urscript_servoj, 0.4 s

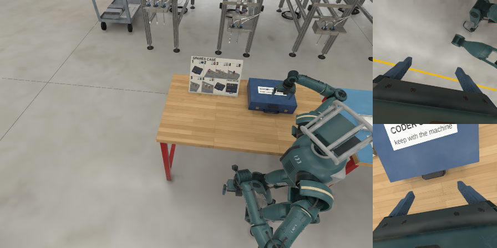R joints 82 125 -64 123 96 -102 78, 186 -537 206, 3 -14 -99, -98 -18 0, 108. L joints 100 64 -88 125 100 -97 -14, 361 247 167, 0 0 -100, -97 -26 0, 110. Torso joints 332. Base. Camera 475 711 1272, 20 -59 -79, -95 -32 0
servoj([1.4335, 2.1831, -1.1232, 2.1487, 1.6829, -1.7770, 1.3676]) # right
rq_move(5) # right
servoj([1.7512, 1.1158, -1.5278, 2.1750, 1.7535, -1.6945, -0.2377]) # left
rq_move(1) # left
set_torso([0.332])
set_base([0.000, 0.000, 0.0000])

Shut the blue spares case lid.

servoj([1.3726, 2.2016, -1.0796, 2.1423, 1.7147, -1.7510, 1.3607]) # right
set_base([0.000, 0.000, 0.0001])
